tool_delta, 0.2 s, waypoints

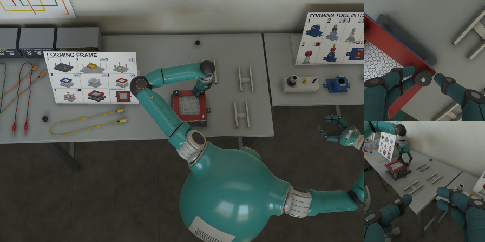R 662 1463 499, -66 45 61, 66 -4 75, 40, tips 0 -29 146, 12 28 146, -12 28 146. L 169 1679 738, 0 100 -2, 77 1 63, 32, tips 0 25 146, 12 -24 147, -12 -24 147. Base. Camera 1784, 4 94 33, 100 -4 0

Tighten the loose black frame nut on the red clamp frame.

R500500500500500500499t500500500i500499500m500500500 L501500500500499442499t500500500i500501500m500500500 B500500500
